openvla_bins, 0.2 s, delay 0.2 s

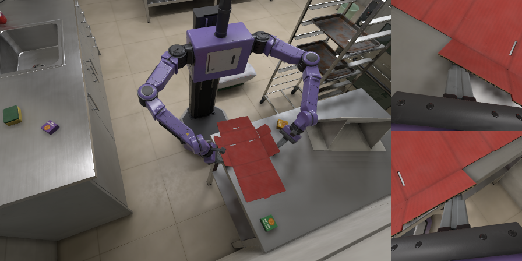R 129 157 1052, 58 46 68, -8 85 -51, 0. L 445 89 1106, -52 71 48, -58 -71 41, 0. Base. Camera 1802, 3 -52 -85

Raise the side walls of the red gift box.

145 121 127 128 133 126 0 111 129 121 124 124 130 0 128 128 128
